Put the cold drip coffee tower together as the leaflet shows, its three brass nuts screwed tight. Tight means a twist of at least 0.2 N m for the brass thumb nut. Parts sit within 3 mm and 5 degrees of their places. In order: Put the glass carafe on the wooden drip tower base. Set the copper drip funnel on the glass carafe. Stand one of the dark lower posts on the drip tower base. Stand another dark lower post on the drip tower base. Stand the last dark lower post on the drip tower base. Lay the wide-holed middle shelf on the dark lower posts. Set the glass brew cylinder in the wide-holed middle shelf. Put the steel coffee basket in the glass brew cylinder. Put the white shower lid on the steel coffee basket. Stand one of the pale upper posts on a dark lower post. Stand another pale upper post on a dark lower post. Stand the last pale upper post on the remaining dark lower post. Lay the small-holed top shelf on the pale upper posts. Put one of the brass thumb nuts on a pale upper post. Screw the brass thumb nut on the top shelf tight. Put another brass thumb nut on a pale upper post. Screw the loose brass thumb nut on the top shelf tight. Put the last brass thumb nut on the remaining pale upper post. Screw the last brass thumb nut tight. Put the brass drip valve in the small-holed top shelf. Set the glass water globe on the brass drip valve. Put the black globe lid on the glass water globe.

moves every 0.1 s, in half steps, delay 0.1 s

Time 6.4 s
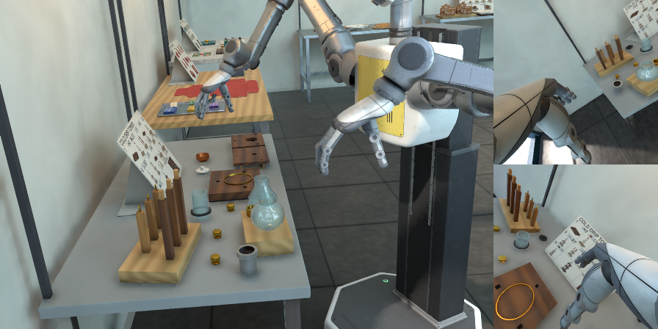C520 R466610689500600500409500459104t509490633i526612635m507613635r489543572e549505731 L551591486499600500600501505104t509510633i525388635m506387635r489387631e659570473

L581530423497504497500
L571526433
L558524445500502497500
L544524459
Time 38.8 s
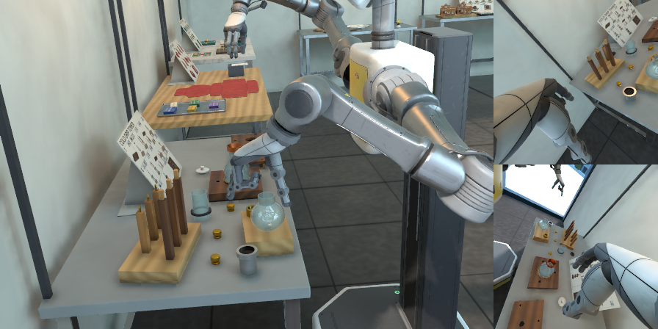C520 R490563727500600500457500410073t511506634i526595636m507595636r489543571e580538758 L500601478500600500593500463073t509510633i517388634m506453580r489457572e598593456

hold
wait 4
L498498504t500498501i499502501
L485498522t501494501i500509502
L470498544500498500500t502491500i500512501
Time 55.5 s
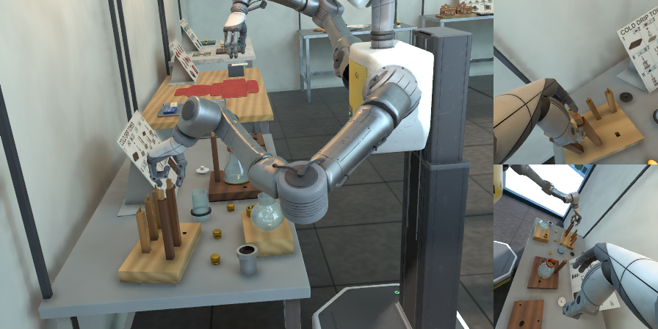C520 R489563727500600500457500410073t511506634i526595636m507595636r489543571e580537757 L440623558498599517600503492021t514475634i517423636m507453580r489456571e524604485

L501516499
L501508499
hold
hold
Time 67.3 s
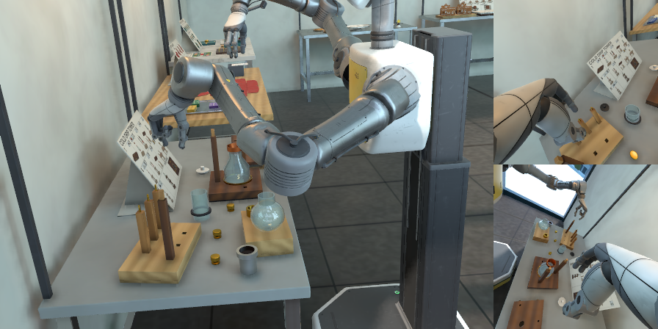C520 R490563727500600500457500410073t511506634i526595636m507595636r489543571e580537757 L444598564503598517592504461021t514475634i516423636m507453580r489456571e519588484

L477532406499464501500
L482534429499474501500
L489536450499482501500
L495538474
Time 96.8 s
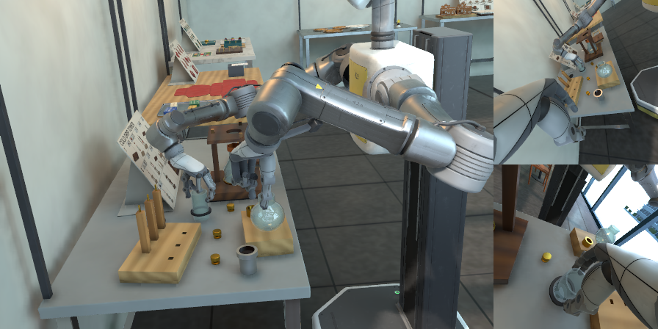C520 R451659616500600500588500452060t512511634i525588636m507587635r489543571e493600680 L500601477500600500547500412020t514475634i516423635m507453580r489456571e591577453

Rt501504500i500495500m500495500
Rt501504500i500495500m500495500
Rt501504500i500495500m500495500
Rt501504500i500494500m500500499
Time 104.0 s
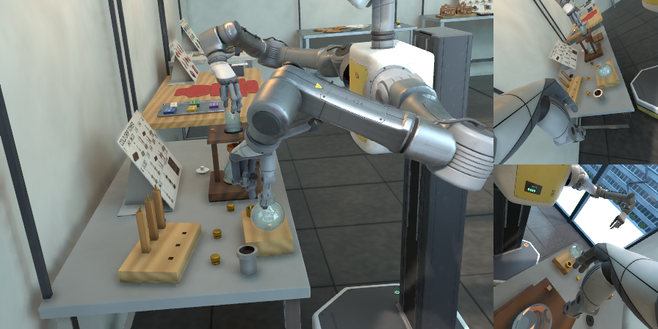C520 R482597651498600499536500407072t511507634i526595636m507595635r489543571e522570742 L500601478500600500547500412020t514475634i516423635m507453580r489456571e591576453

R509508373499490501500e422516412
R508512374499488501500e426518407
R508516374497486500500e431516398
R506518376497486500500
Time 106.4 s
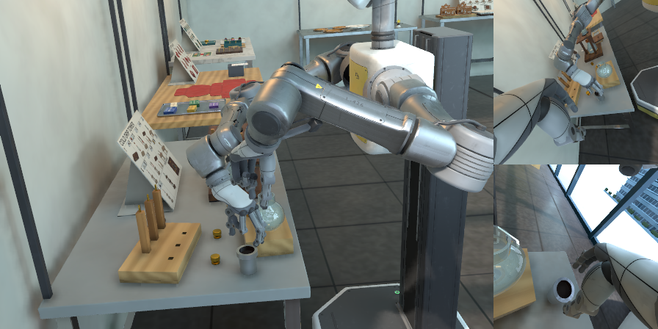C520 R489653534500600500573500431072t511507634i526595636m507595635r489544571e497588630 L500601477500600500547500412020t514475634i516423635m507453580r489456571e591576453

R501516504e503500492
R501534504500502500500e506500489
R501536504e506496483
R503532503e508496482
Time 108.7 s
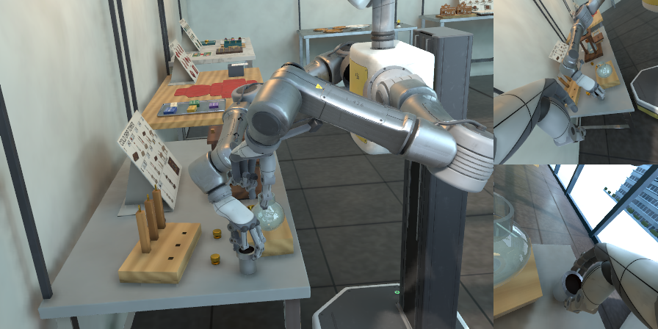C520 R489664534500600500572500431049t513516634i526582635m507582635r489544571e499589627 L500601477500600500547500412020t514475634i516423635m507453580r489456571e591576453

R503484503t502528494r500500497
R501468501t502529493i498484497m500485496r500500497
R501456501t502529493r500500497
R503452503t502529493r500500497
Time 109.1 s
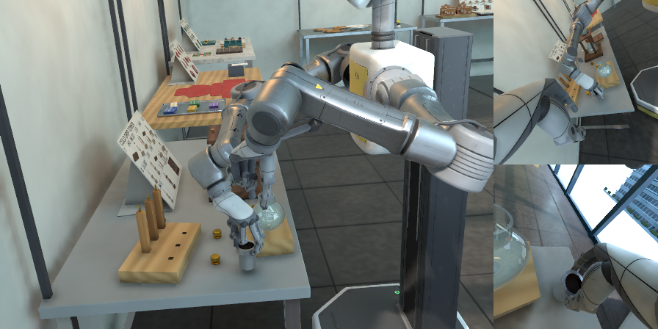C520 R489659534500600500572500431047t513518634i526582635m507581635r489544567e498587628 L500601477500600500547500412020t514475634i516423635m507453580r489456571e591576453

R503456503t502529493m499486496r500501497e496474498
R503472503t502529493r500501497e499482496
Rt502529493r500501497
Rt502529493r500501497
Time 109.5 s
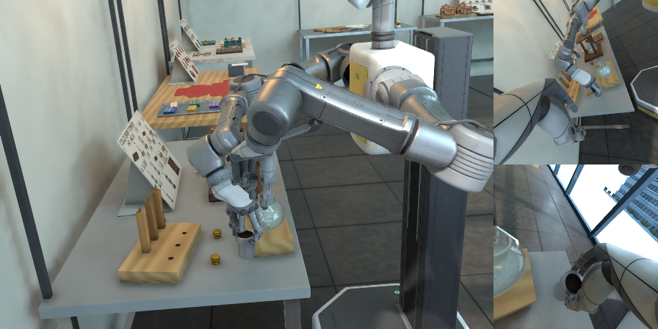C520 R489652534500600500572500431047t513518634i526582635m506581635r489545563e496582629 L500601477500600500547500412020t514475634i516423635m507453580r489456571e591576453

Rt502529493
R501494504t502529493r500501499
R499476520500506500500t502529493r500501499
R496452540500512500500t502529493
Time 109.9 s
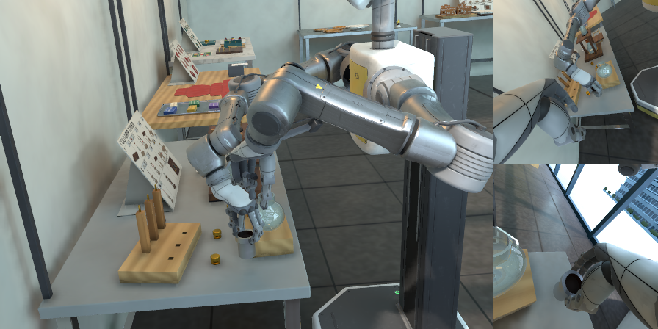C520 R489652534500600500572500430047t513518634i526582635m506581635r489546561e496581629 L500601477500600500547500412020t514475634i516423635m507453580r489456571e591576453

R493432562500516500500t502529493e470448578
R491420575500516500500t502529493e471438588
R489412585499516499500t501529493e476434594
R489410590500516497500t501529493
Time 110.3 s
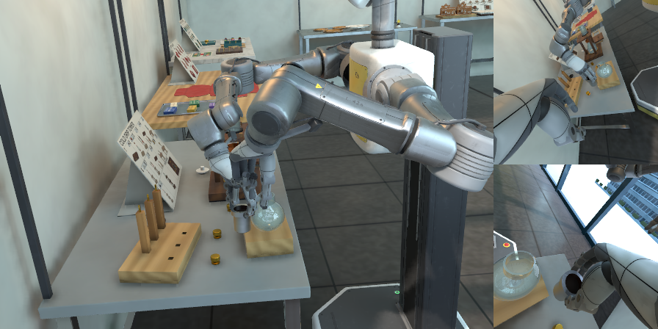C520 R487637548499600500563500423047t513518634i526582635m506581635r489546560e490571646 L500601478500600501547500412020t514475634i516423635m507453580r489456571e591576453

R489408596501516499500t501529493
R490412600501516499500t501529493e500438599
R490414603501516499500t501529493e510438604
R489418604501516499500t501529493e517448602
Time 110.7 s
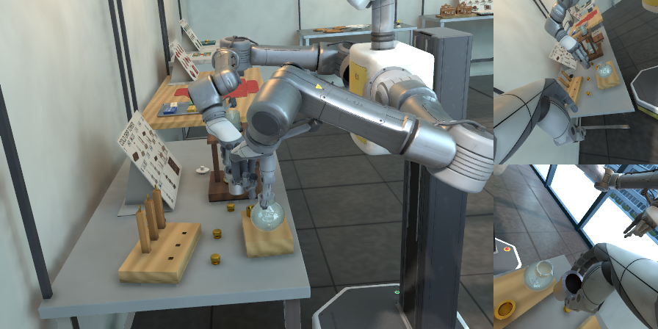C520 R485618568499600500553500415047t513518634i526582635m506581635r489546560e488556669 L500601477500600501547501412020t514475634i516423635m507453580r489456571e591577453

R489424607501516499500t501529493e524456601
R490428609501518499500t501529493e532458604
R491432616501518499500t501529493e540462603
R491438619501518499500t501529493e547468602
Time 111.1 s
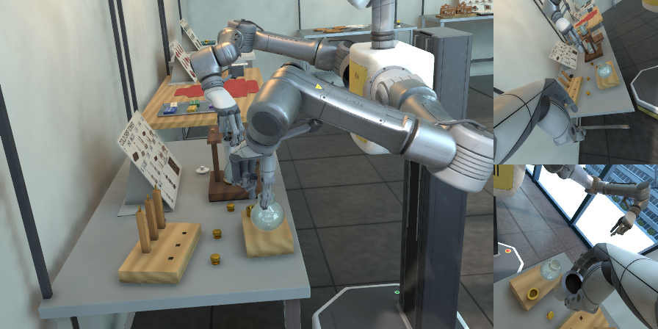C520 R482602591499600499542500409047t513518634i526582635m506581635r489546560e494545693 L500601477500600501547501412020t514475634i516423635m507453580r489456571e591577453

R492444620501518499500t501529493e552474599
R491448621501520499500t501529493e560480598
R491452624501522499500t500529493e567482594
R492458626503522497500t500529493e573484588
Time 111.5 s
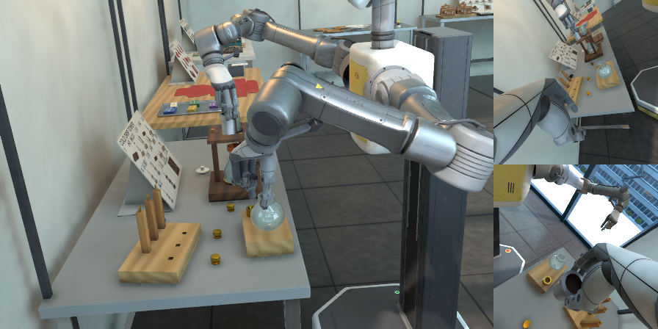C520 R480591616499600499528500404047t513518634i526582635m506581635r489546560e506539716 L500601477500600501547501412020t514475634i516423635m507453580r489456571e591577453

R495462629501522499500t500529493e577490584
R495468629501524499500t500529493e581496580
R496474630501526499500t500529493e586498573
R498480629501528499500t500529493e589496565
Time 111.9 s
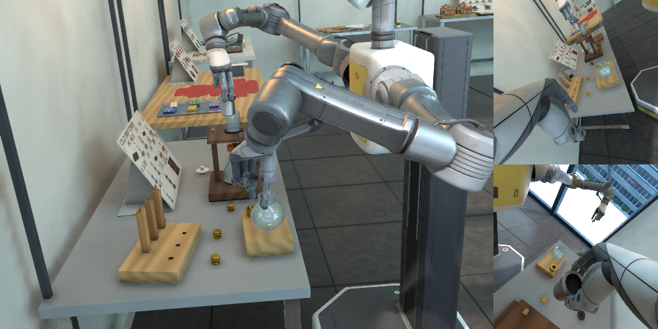C520 R479584643500600499511499401047t513518634i526582635m506581635r489546560e524536735 L500601477500600501547501412020t514475634i516423635m507453580r489456571e591577453

R502488619501530499500t500529493
R506496605501532499500t500529493
R508506584501532499500t500529493
R508514561501530499500t500529493m500487497
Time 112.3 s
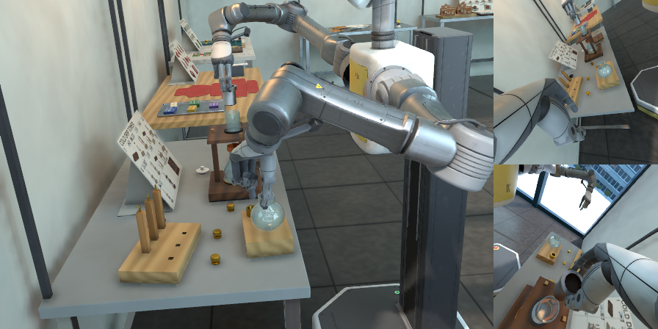C520 R480582667500600499488499401047t513518634i526582635m506580635r489546560e544536748 L500601478500600501547501412020t514475634i516423635m507453580r489456571e591577453

R506526533503518500500t500529493
R503530511t500529493
R500520503t499529493
R501506501500500500500t499529493
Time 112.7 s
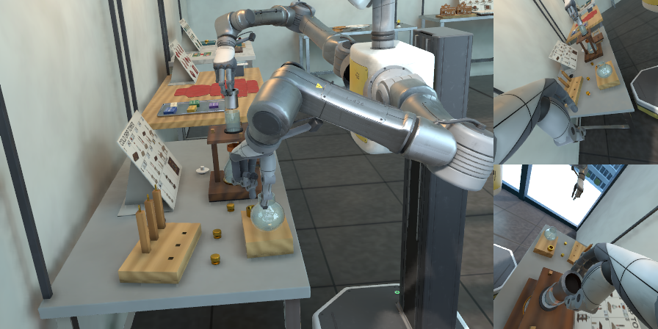C520 R480588673500600500477500403047t513518634i526582635m506580635r489546560e551538752 L500601478500600500547500412020t514475634i516423635m507453580r489456571e591577453

Rt499529493
Rt499529493
Rt499529493
R501504501t499529493
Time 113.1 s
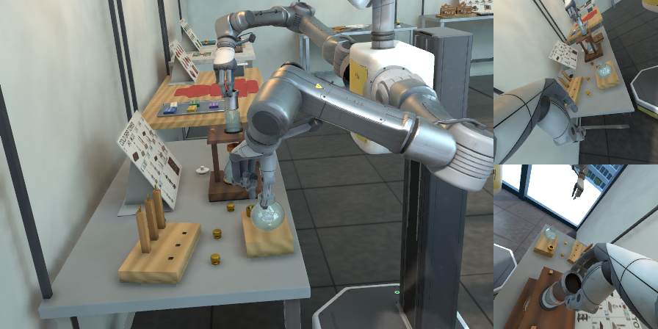C520 R481588673500600500477500403047t513518634i526582635m506580635r489546560e552538753 L500601478500600500547500412020t514475634i516423635m507453580r489456571e591577453

R500508500t499529493
R501510501t499529493
R503510500t499529493
R503512500t499529493
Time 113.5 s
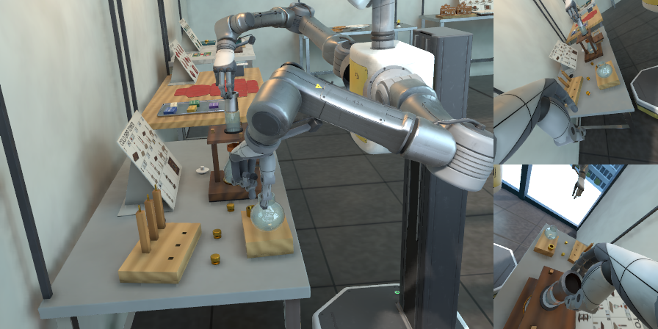C520 R480590673501600500477500403047t513518634i526582635m506580635r489546560e551539753 L500601478500600500547500412020t514475634i516423635m507453580r489456571e591577453

R501514501t499529493m501487496
R503518503499500501500t499529493
R504522502t498529493
R504524502t498529493
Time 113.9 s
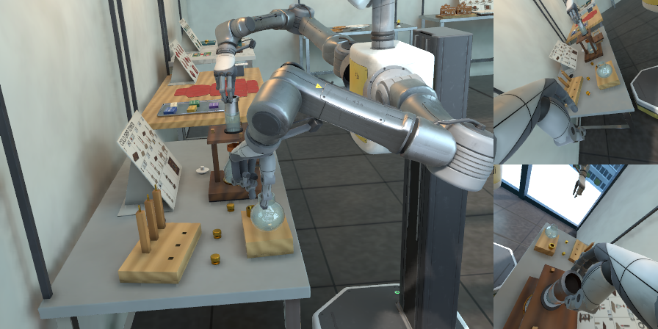C520 R480594673500600500477500403047t513518634i526581635m507580635r489546560e551540753 L500601477500600500547500412020t514475634i516423635m507453580r489456571e591577453

R504524502499500501500t498529493
R504524502t498529493
R503524503t498529493
R501524501t498529493i498485497
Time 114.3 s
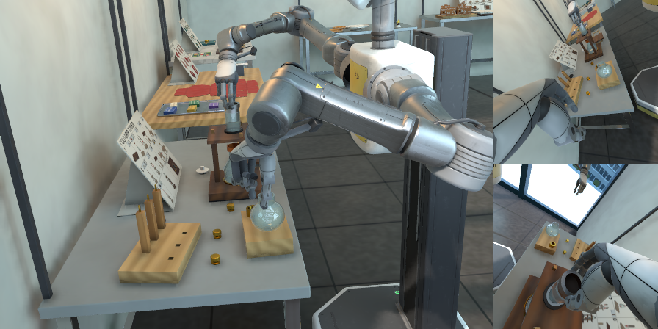C520 R481600673500600499477499403047t513518634i526581635m507580635r489546560e551541753 L500601478500600500547500412020t514475634i516423635m507453580r489456571e591577453

R503522500t498529493e496500498
R503514500t498529493
Rt498529493
Rt498529493
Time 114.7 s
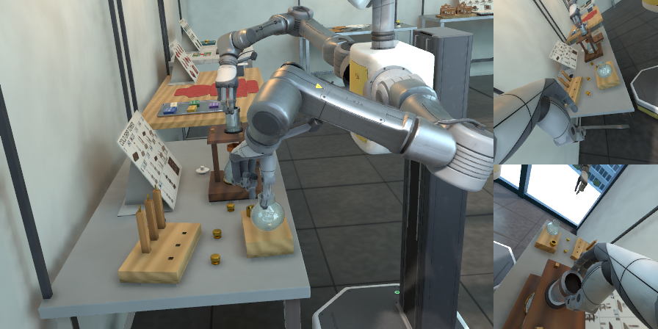C520 R481603673499600499477499403047t513518634i526581635m507580635r489546560e551542753 L500601477500600500547500412020t514475634i516423635m507453580r489456571e591577453

Rt498529493
Rt498522495i499489498m500490497
R503500503t499508499i499496499m500497499
R503496503t500499500i500501500m500501500
hold
Ri500501500
Rt500500499i500501500m500501500
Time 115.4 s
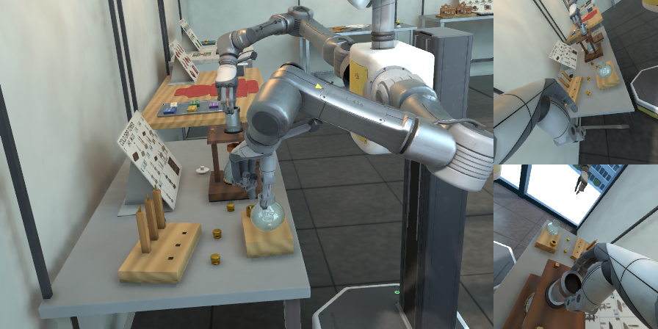C520 R481603673500600499477499403050t513516634i527583635m507582635r489546560e551542753 L500601478500600500547500412020t514475634i516423635m507453580r489456571e591577453

R503496500t500498500i500503500m500503500
R503486500t499494500i499506500m500508500r500499503
R503474500t499492500i499509500m500511500r500499506
R501464501t499493500i499509500m500510500r500499507
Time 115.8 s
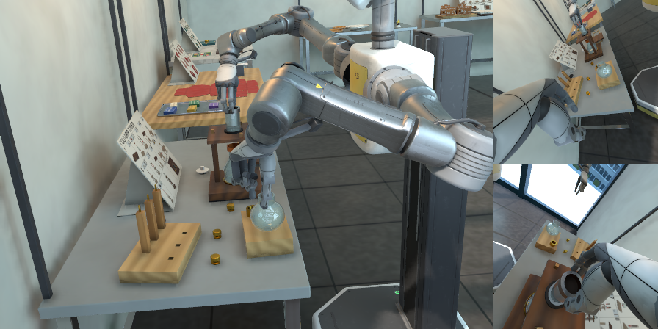C520 R481602673500600499477499403056t513514634i527586635m507585635r489546560e551541753 L500601478500600500547500412020t514475634i516423635m507453580r489456571e591577453

R501460501r500499506
R501474501m500502500r500499505
Rr500499504
R501498501
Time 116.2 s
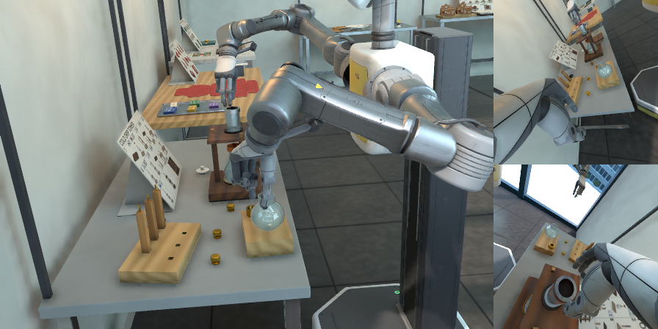C520 R481595673499600499477499403072t511507634i526595635m507595635r489544569e552540753 L500601477500600500547500412020t514475634i516423635m507453580r489456571e591577453

hold
hold
Rt500499501i499503501m499494499
Rt499494501i496508501m498476490
Rt498488500i493511500m498460470
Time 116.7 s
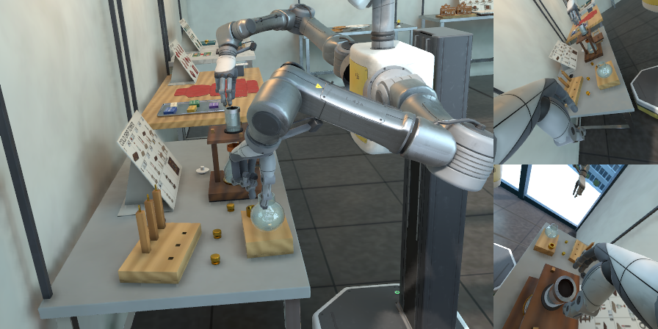C520 R481595673500600499477499403072t511506634i525596635m507594635r489544571e552540753 L500601478500600500547500412020t514475634i516423635m507453580r489456571e591577453

Rt498486499i493511499m500461456
Rt499489498i496509498m499478459
Rt499495499
Ri498503499m501497492
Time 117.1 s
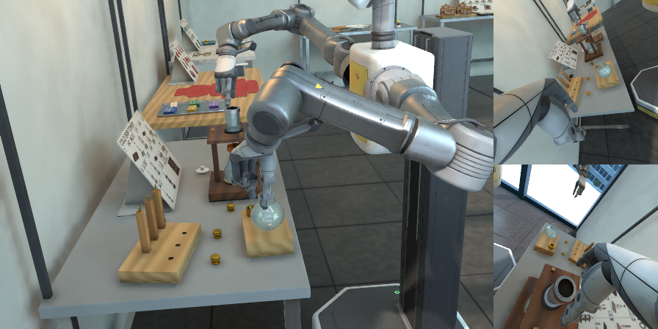C520 R481595673500600499477499403071t509492633i519609635m505549592r489544571e552540753 L500601478500600500547500412020t514475634i516423635m507453580r489456571e591577453

Ri498501500m501499496
hold
hold
R482492519t501504501i500499501
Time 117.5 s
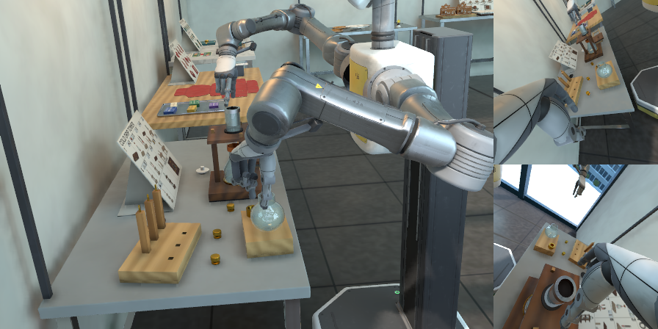C520 R481595673500600499477499403073t509490633i516612634m507547581r489544571e552540753 L500601478500600500547500412020t514475634i516423635m507453580r489456571e591577453

R462486539t501507501i500496501
R446498551t502509501i500493501
R438516559t502510500i500491501
R432538565t502510500i500490500
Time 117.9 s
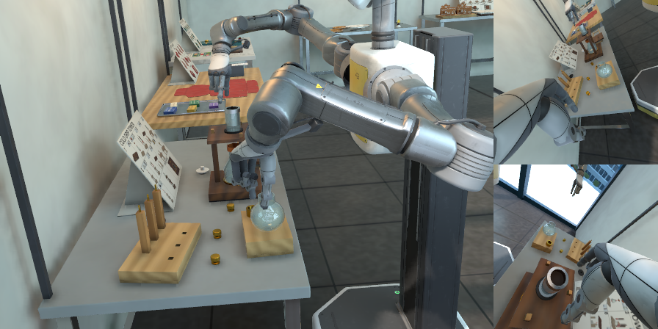C520 R473594680500600499477499403064t510497634i516607635m507547580r489544571e549541753 L500601477500600500547500412020t514475634i516423635m507453580r489456571e591577453

R430558569t502509500i500490500e459524489
R434576568t502509500i500490500e458528488
R440586568t502510500i500490500
R449596568t502510500i500490500
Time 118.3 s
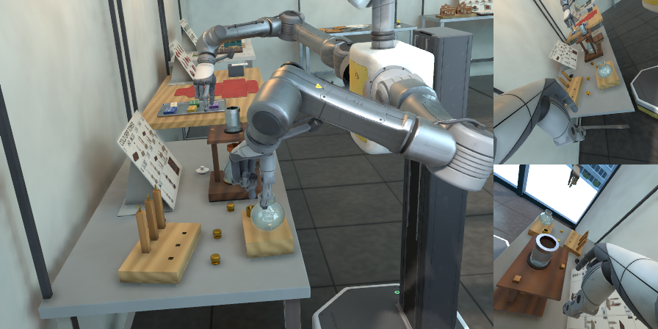C520 R458606694500600498477499403046t512509634i516594636m507547580r489544571e541546751 L500601478500600500547500412020t514475634i516423635m507453580r489456571e591577453

R459600567t502509500i500490500
R466604563t502508500i500489500
R473606559504500502500t501507500i500494500e465552486
R479608553t501507500i500494500e465550483
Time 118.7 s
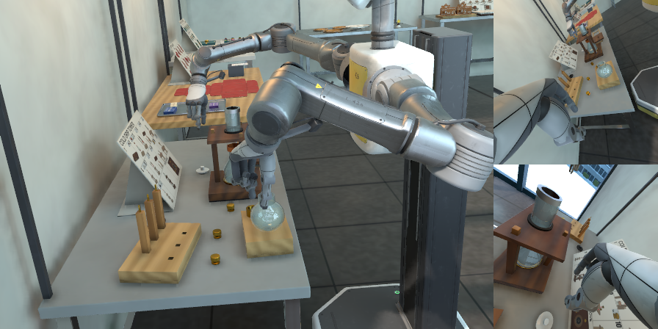C520 R448627708500600498477499403028t514520634i516581636m507547580r489544571e534557749 L500601478500600500547500412020t514475634i516423635m507453580r489456571e591577453

R482606545t499500500i500494499e467556482
R489600532t501512497i502481496m500500497r500500498e474558484
R495588521t500501500i500498500m499500500r500499500e478550485
R500568511t500505499i500497499
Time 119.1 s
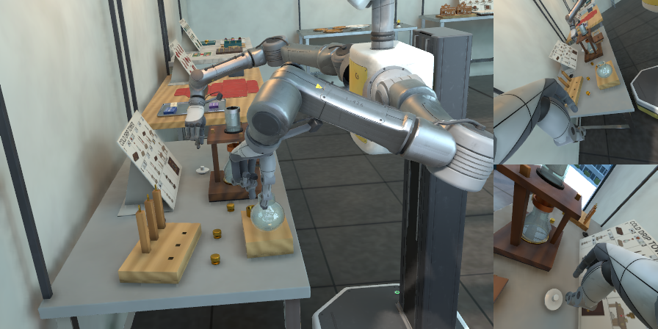C520 R444650717501600500477500403017t515526634i517571635m507547580r489544571e527569745 L500601478500600500547500412020t514475634i516423635m507453580r489456571e591577453

R501550504t499497501i498509501r500500501
R501526501i499505501
R501506501 L503498500
hold
